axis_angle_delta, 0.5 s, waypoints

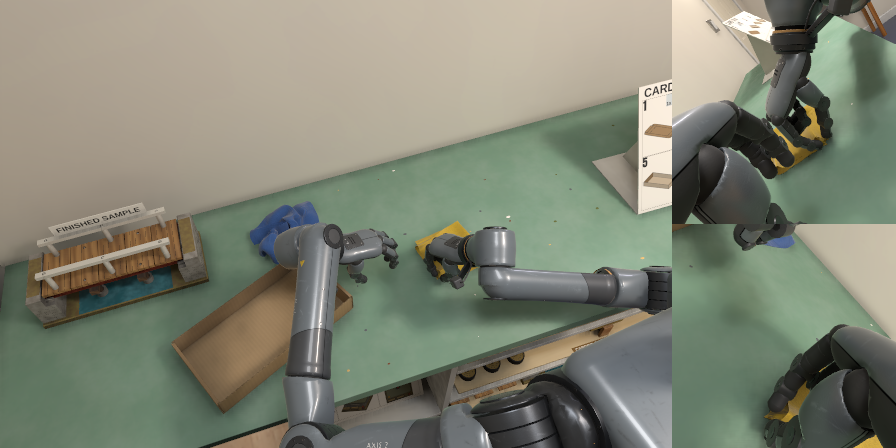R 508 55 15, 1 0 -100, 97 24 1, 0, tips 17 35 122, 24 57 123, 6 44 69, -13 41 61. L 530 201 94, 3 -26 -97, -8 96 -26, 50, tips 17 -13 124, 27 -80 125, 6 -80 124, -16 -80 121. Camera -50 464 1027, 60 -19 -77, -38 -92 -7

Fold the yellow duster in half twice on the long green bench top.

right position: 0.1 -0.4 0.9; rotation: -0.01 -0.60 0.80 1.8; thumb: 0.0 0.2 0.0; index: 0.0 -0.1 0.0; middle: 0.0 0.0 0.2; ring: 0.0 0.0 0.3
left position: 0.0 0.0 0.0; thumb: 0.0 0.0 0.0; index: 0.0 0.0 0.0; middle: 0.0 0.0 0.0; ring: 0.0 0.0 0.0
